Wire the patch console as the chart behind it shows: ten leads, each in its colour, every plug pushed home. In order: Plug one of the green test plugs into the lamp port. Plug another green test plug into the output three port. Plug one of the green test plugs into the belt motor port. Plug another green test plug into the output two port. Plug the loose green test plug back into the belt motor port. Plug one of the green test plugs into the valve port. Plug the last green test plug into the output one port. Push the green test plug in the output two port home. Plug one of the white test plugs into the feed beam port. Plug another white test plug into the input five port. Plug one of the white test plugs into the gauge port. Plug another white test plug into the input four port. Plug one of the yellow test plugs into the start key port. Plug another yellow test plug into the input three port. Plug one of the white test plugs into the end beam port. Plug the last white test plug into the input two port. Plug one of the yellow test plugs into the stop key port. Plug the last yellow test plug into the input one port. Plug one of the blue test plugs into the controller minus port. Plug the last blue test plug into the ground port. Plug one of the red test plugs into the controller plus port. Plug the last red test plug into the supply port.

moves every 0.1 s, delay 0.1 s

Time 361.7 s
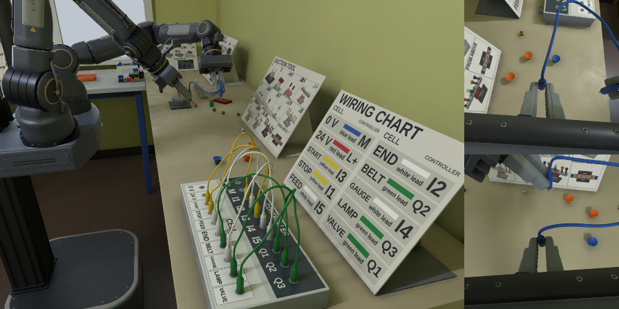C525 R467569515556577531548500413010e385466476 L492568524519577438404500471011e416529602

B491426500
B491428500
B491430500
B492435500
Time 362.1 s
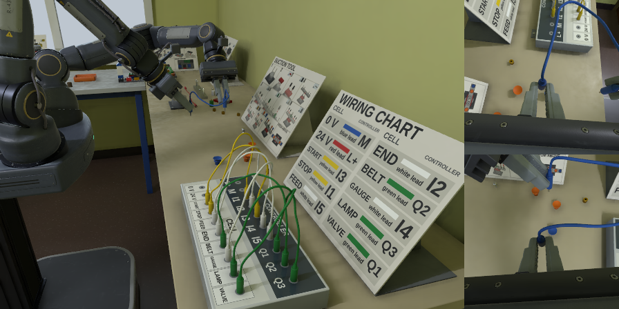C525 R472569484556577531548500413010e389466446 L497568494519577439404500471011e420529572

B493436500
B493442500
B494447500
B494454500
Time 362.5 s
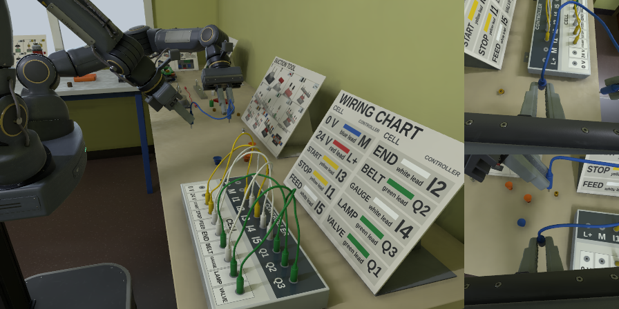C525 R475569459556577531549500413010e393466421 L500568469519577439404500471011e423529547

B495459500
B496465500
B497472500
B497479500
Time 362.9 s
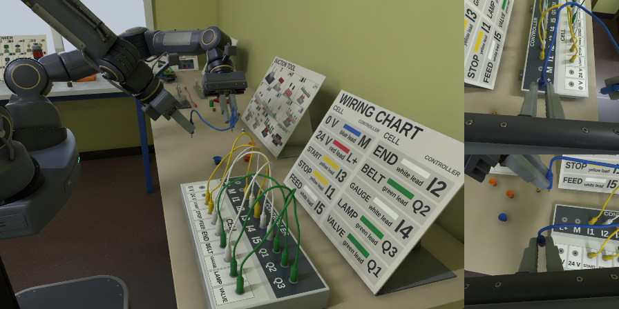C525 R477569446556577531549500413010e395466409 L502568455519577439404500471011e425529535

B498487500
B499493500
hold
hold
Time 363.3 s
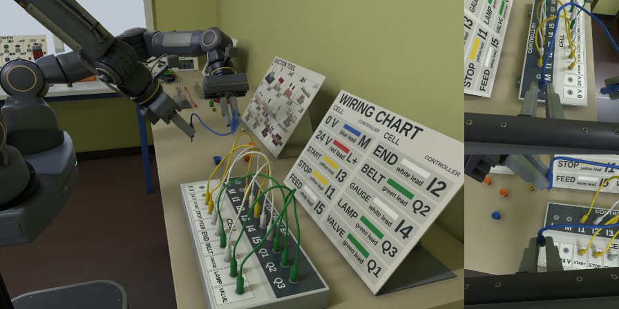C525 R478569441556577531549500413010e395466403 L503568451519577439404500471011e426529529

hold
hold
R499502499 L500501499
R499505499 L500504499
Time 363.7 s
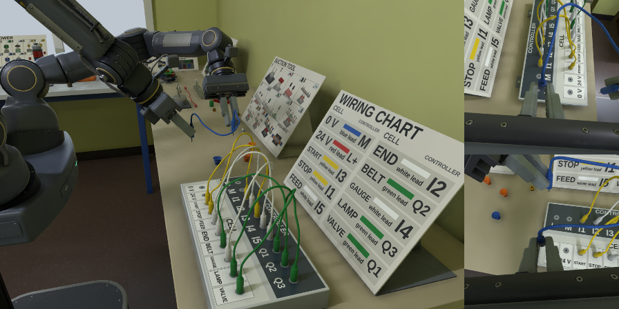C525 R478569441556577531549500413010e395466403 L503568451519577439404500471011e426529529

R500510499 L501508498
R501514499500500499500 L501511497
R502518498501500498500 L502516496
R503519498501499498500 L501520495
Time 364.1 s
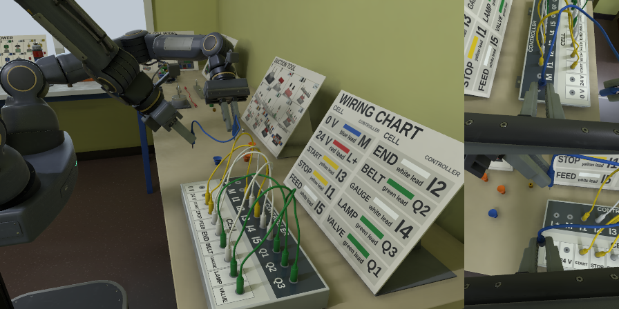C525 R478576441557576531548499412010e409469391 L504573450519577439404500471011e427531528

R503520499 L501521495500499500500
R502521499501499499500 L502521495
R503520498 L502521494
R504518497501500499500 L503521492
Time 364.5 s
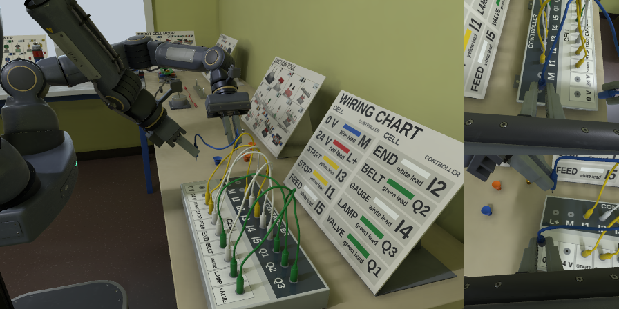C525 R480583440558575532549500413010e418473387 L505581448519577439405500470011e428534528

R503515497 L502517489
R503514496 L503515487
R503514495 L503512485
R502514495 L503511484e507511487
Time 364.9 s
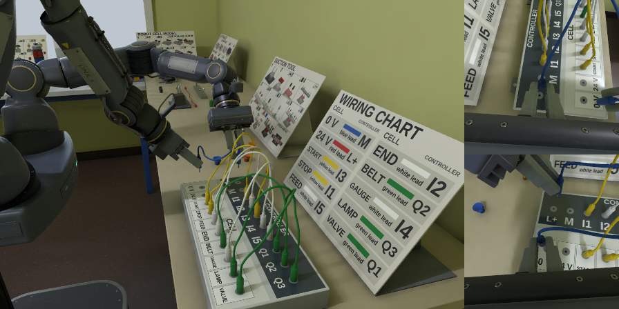C525 R482590439558574533549500413010e427478385 L506588443519577439405500470011e430538524

R501512496 L503511485
R500510498 L502511488
R500508500 L501510491
R500506500 L501510494
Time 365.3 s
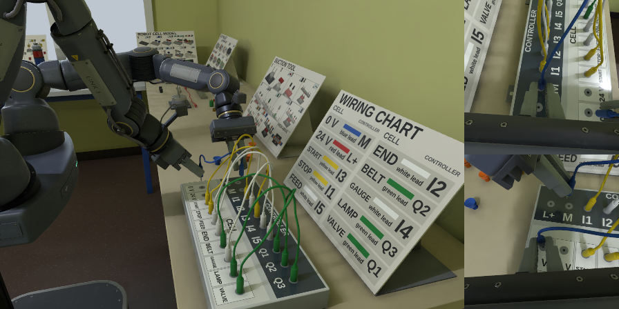C525 R482596438558574533549500413010e433483384 L508594437519577439405500470011e433542519

R500504500 L500508496
R499503499 L499506498
L499503499
L499502500
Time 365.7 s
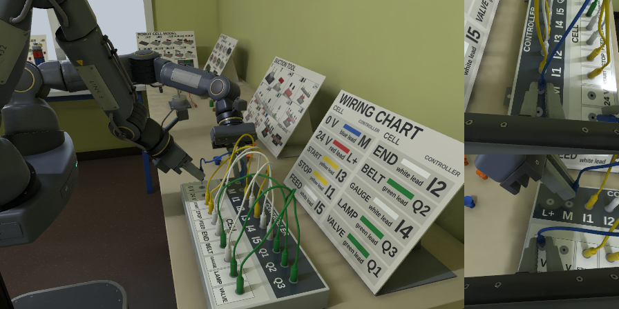C525 R483597437558574533549500413010e434484384 L508597436519577439405500470011e434544518

hold
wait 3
R500500500 L498500500
R500501501 L498501500
R499501501 L498502500
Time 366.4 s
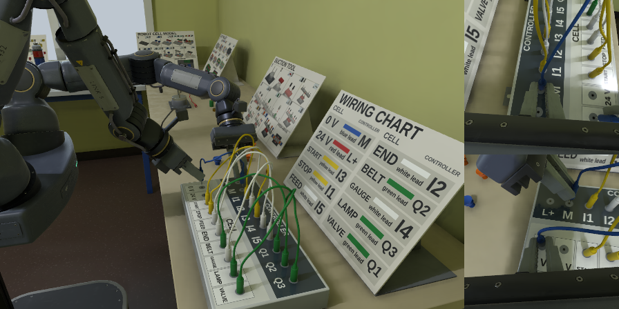C525 R483597437558574533549500413010e435484384 L508597436519577439405500470011e434544518

R499501501 L499502500
R499501501 L499502501
R500501500 L499502501
R499502500 L499503500
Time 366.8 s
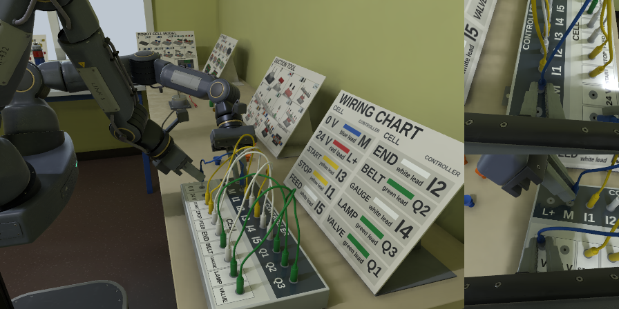C525 R483598438558574533549500413010e436485385 L508598436519577439405500470011e434545518

R499503500 L499503500
R499503500 L499504500
R499503500 L499504500
R499503499 L498503500
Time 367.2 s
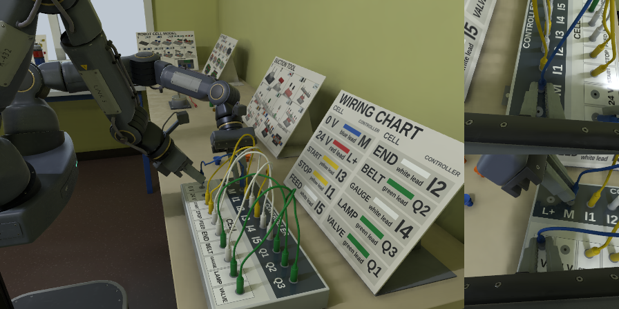C525 R483599438558574533549500413010e437486385 L508600436520576439405500470011e434546518

R499503499
R499503499
hold
R500501500
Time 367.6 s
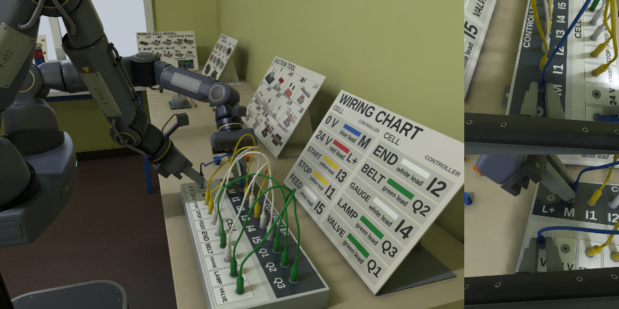C525 R483600438558574533549500413010e438487384 L508600436520576438405500470011e434546518

hold
hold
R500501500 L498502500
R500502499 L498504500
R499503499 L498506500
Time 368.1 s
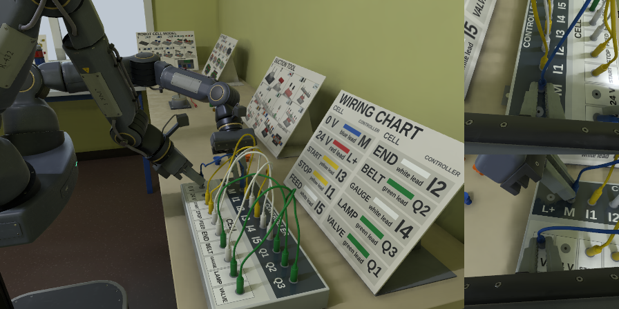C525 R483601438558574533549500413010e438487385 L508601436520576438405500470011e434546518

R499504499 L498506500
R499506499500500500500 L497507500
R500507500 L497509500
R500508500 L497510499
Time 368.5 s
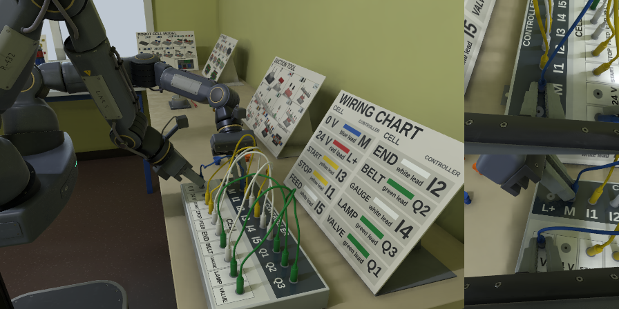C525 R483602438559573534550500413010e440489384 L508602436521576438405501469011e433547518

R500508500 L497510499
R500507500 L497509499
L497510499
hold
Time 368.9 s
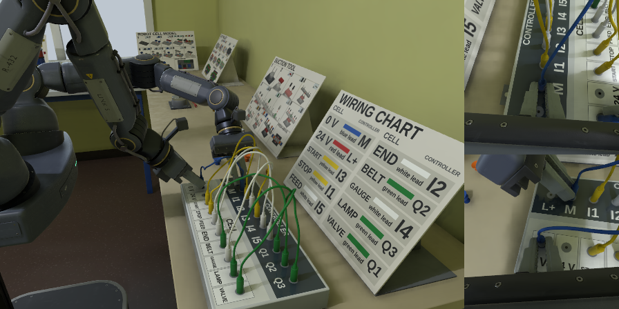C525 R483603438559573533549500413010e441490384 L508603436521575438405501469011e433548518

hold
L497509499
R500505500 L498507499
R499504500 L498506499
R499502500 L498504499
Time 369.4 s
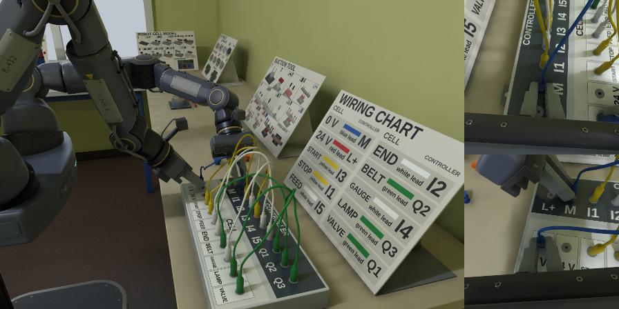C525 R483603438559573533549500413010e440489384 L508603436521575437405501469011e434548518

R500500500 L498501499
L498499499
L498498499
hold
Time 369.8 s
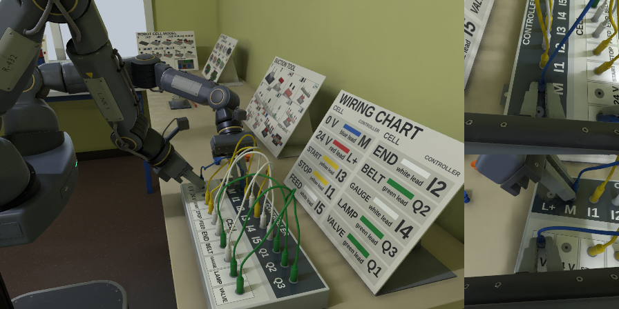C525 R483603438558574533549500413010e440489385 L508603436520576438405500470011e434547518

hold
hold
R500501500 L498500499
hold
R500502500 L498501499
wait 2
R500502500500500500514 L498501499500500500514
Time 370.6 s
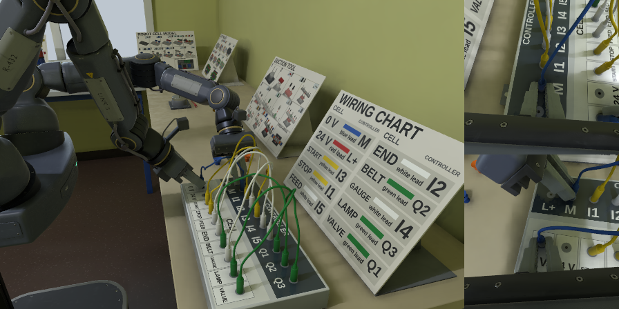C525 R483603438558574533550500413010e440489385 L508603436520577439405500469011e434547518

R500502500500500500511 L498501499500500500511
hold
hold
L499499500
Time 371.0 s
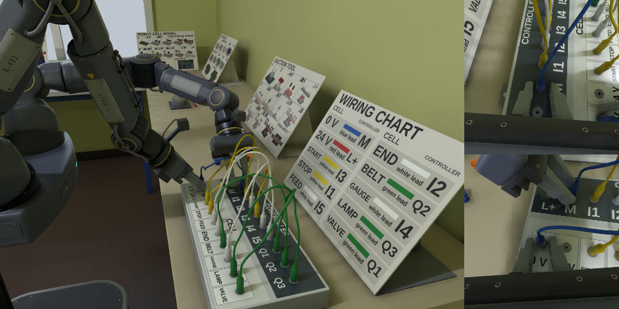C525 R483604438558574533550500413024e440490385 L508603436520577439405500469025e434547518

hold
hold
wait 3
R497499499 L498499503
R495499498 L497499506
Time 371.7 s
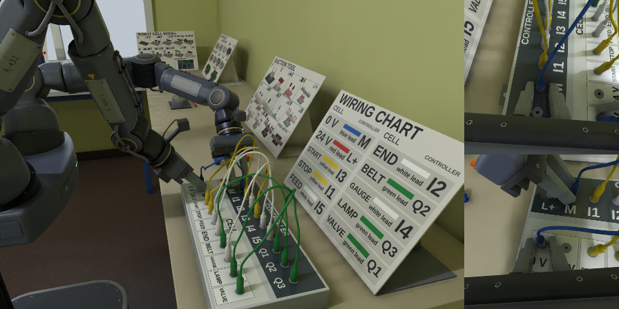C525 R483603438558574533550500413021e440489384 L508603436520577439405500469022e434546518

R491498495 L496499511
R487496493 L495498515e497504511
R484494491 L494498518
R483492492 L493497521
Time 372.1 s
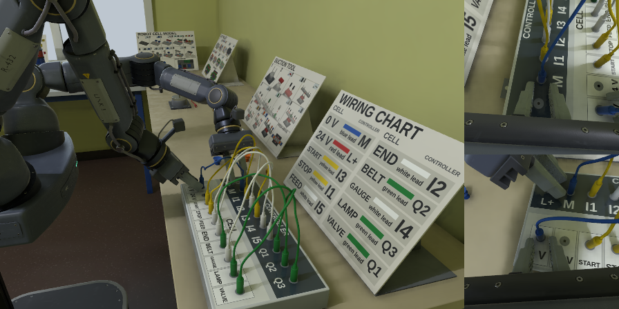C525 R480603436558574533549500413021e439488383 L507603440520577439405500469022e432547521

R484490492 L493495523
R485486493500500500504 L493492525500501500504
R487482493 L492486526
R489478494 L490480526
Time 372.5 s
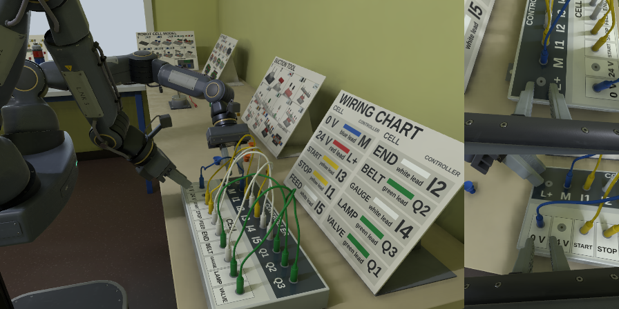C525 R473598432558574533549500413021e432482379 L504600450520577439405500470022e427545531

R490476495 L490473526
R490476496 L490470525
R491479496 L492472523e488488515
R492482496 L493476521
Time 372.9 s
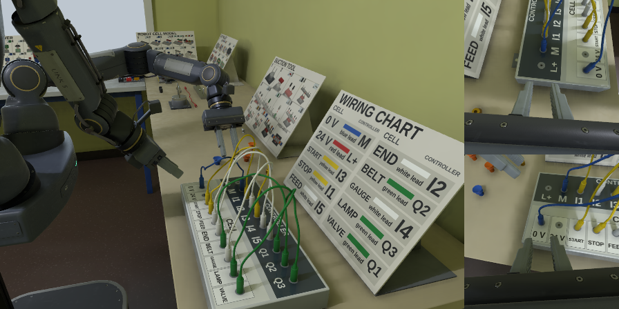C525 R469589430558574533549500413025e422476377 L501591460520576439405501470026e423539537

R494487497 L495483516
R496492498 L496489510
R497496499 L497494504
R498498500
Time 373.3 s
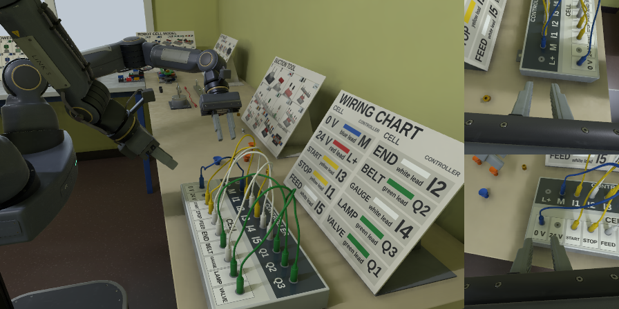C525 R467584429558574533549500413025e415472375 L498584467520576439405500470026e419536541

hold
hold
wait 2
L500499499
hold
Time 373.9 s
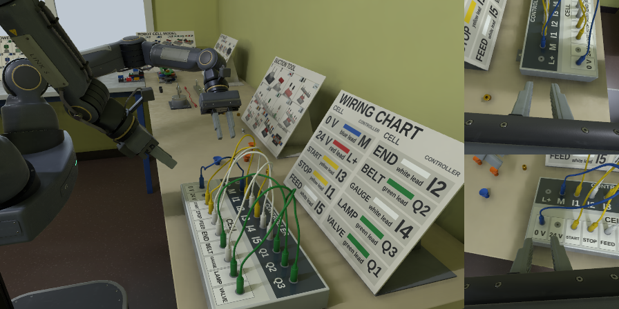C525 R467583429558574533549500413025e414472375 L498583467519577439405500470026e419536541

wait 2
B500501500
B500506500
B500514500
B501522500
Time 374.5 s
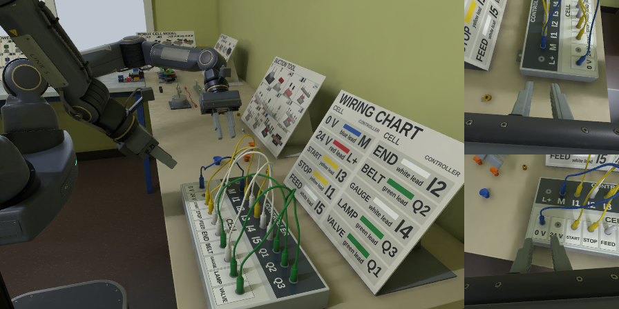C525 R467583429558574533549500413025e414472376 L498583467519577439405500470026e419536542

B501530500
B501538500
B501543500
B501549500
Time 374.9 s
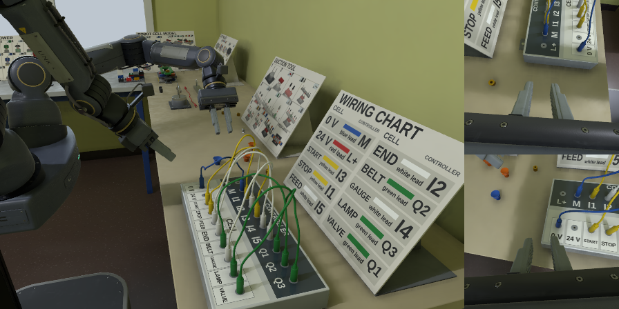C525 R463583443558574533550500413025e410472391 L495583481519577439405500470026e415536558

B502555500
B502561500
B502564500
B502569500
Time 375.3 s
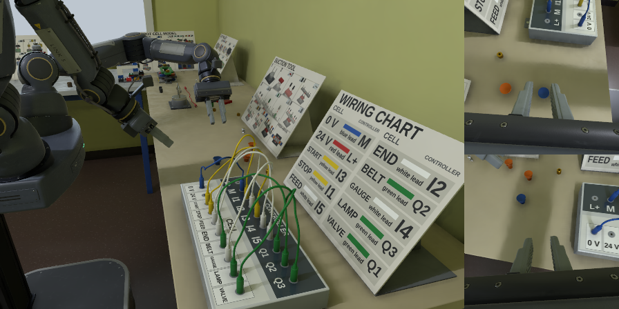C525 R458583466558574533550500413025e405472416 L490583504519577439405500470026e409536582

B502571500
B502574500
B502575500
B502574500
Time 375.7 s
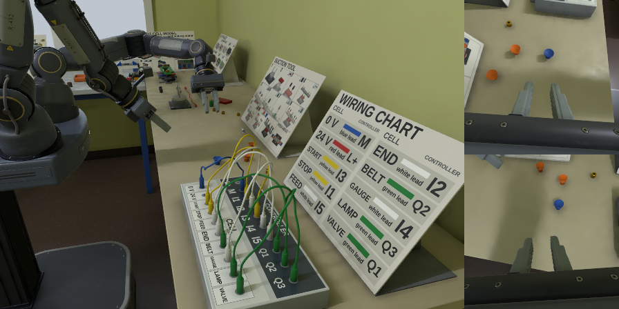C525 R452583492558574533549500413025e399472438 L484583529519577439405500470026e404536604

B502576500
B502576500
B502572500
B502570500
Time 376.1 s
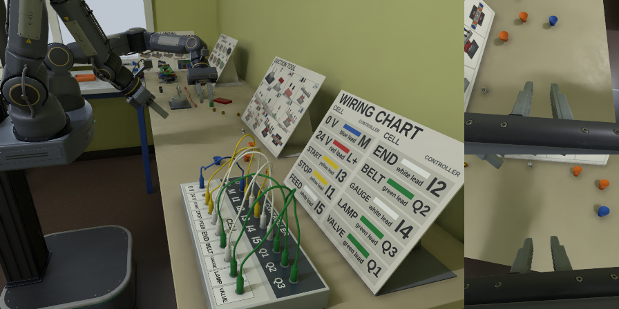C525 R445583522558574533550500413025e392472468 L476583560520576439405500470026e397536634

B502567500
B502563500
B501558500
B501551500
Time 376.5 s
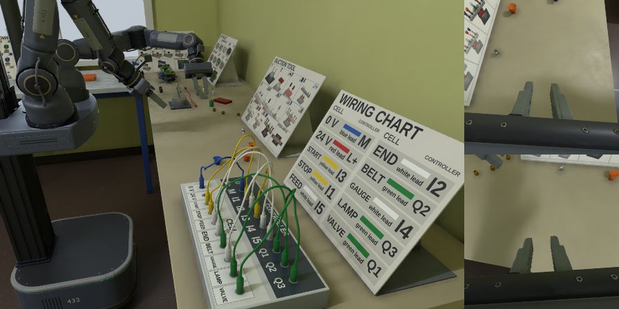C525 R438583552558574533549500413025e385472500 L469583590519576438405500470026e389536667

B501546500
B501540500
B501532500
B501525500
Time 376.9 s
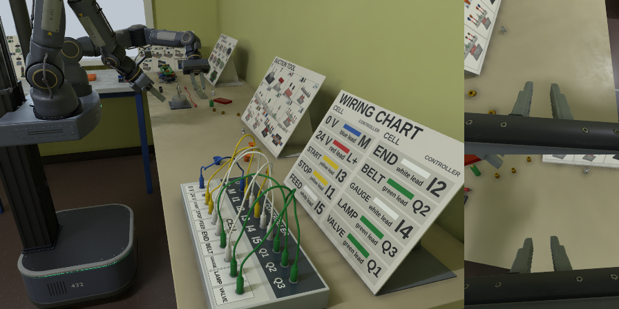C525 R434583568558574533549500413025e381472514 L466583606520576438405500470026e386536680

B501517500
B500509500
hold
hold
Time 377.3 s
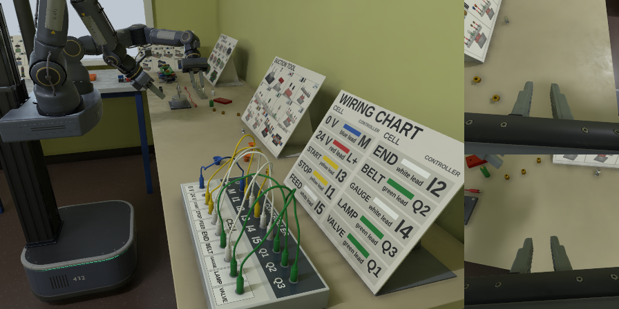C525 R432583576558574533549500413025e379472521 L464583614519576438405500470026e384536688

hold
hold
hold
L498499504501500500494
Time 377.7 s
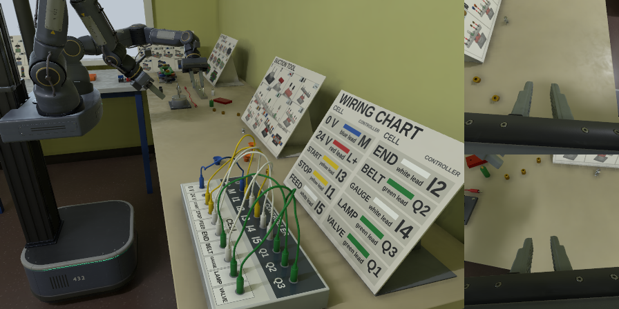C525 R432583575558574533549500413025e379472521 L464583613519577439405500470026e384536688

L497499510503500501500
L495499519506500502500
L494500527509500503504
L493499535511500503500
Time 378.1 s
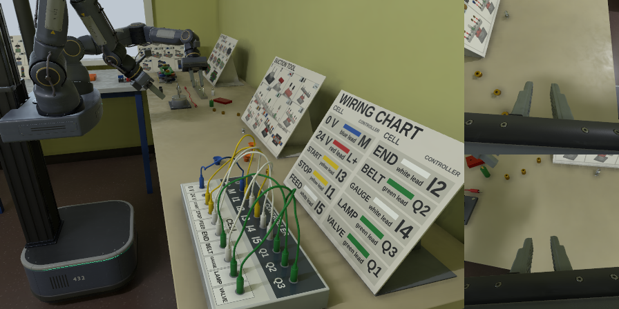C525 R432583575558574533549500413025e379472521 L463583619518580443405500470020e383532689

L492498541513501503500
L491497543514501504500e493485503
L490498541514500504500
L490498541514500504500
